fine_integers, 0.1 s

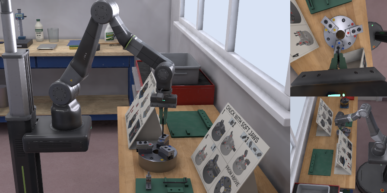R 512 -205 176, 0 0 -100, -98 21 0, 5. Base. Camera 332 -1647 805, 6 94 -33, 100 -6 1
51190,-20528,17568,-19712,24416,-33,545,0,0,0

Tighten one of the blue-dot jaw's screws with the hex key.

51413,-20607,17581,-14455,27867,-27,27,0,13,-1
